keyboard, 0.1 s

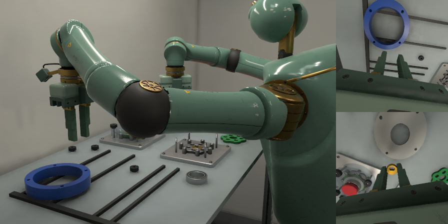R 25 284 1230, 0 100 0, 98 0 18, 24. L -206 236 767, 0 100 0, 53 0 85, 27. Base. Camera 1195, 0 24 97, 100 0 0

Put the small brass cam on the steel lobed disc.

R> d5 s19 e2 x24
